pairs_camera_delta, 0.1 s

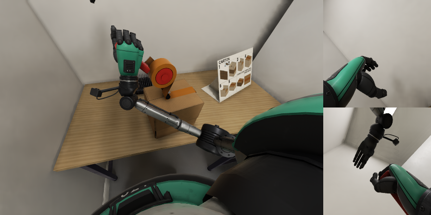R -129 -240 347, -20 -94 27, 37 -33 -87, 0, tips 37 64 102, 20 35 73, 6 33 73, -9 34 70, -23 38 54. L -183 -329 273, -28 -14 95, 5 99 16, 75, tips 15 -2 125, 21 -92 125, 4 -92 125, -13 -93 122, -28 -94 107. Base. Camera 1408, 1 -64 -76

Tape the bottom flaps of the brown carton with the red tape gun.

R: position x=-21 y=+13 z=+2 rotation rx=+0.5 ry=+1.2 rz=-1.0 thumb thumb_x=-4 thumb_y=+10 thumb_z=-6 index index_x=+1 index_y=+8 index_z=-21 middle middle_x=-1 middle_y=+8 middle_z=-19 ring ring_x=+1 ring_y=+8 ring_z=-22 little little_x=+1 little_y=+0 little_z=+0 | L: position x=+0 y=+0 z=+0 grip=-1 thumb thumb_x=+0 thumb_y=+0 thumb_z=+0 index index_x=+0 index_y=+0 index_z=+0 middle middle_x=+0 middle_y=+0 middle_z=+0 ring ring_x=+0 ring_y=+0 ring_z=-1 little little_x=+0 little_y=+0 little_z=+0 | base forward=+0 left=+0 turn_left=+0.0
